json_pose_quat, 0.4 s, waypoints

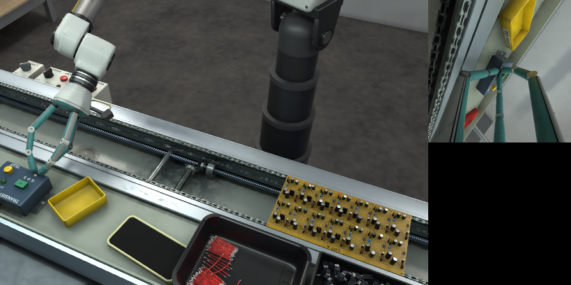R 592 -232 46, 81 31 -50, 47 17 87, 7, tips 0 -9 200, 9 5 201, -9 5 201. Base. Camera 735 469 730, -49 -51 -71, -72 69 0
{"arm": {"position": [0.592, -0.232, 0.046], "rotation": [0.284, 0.492, 0.712, 0.413], "gripper": 0.007, "thumb": [0.000, -0.009, 0.200], "index": [0.009, 0.005, 0.201], "middle": [-0.009, 0.005, 0.201]}, "base": [0.000, 0.000, 0.000]}

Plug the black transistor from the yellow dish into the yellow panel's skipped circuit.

{"arm": {"gripper": 0.000, "thumb": [0.000, -0.005, 0.198], "index": [0.002, 0.001, 0.197], "middle": [-0.002, 0.001, 0.197]}}
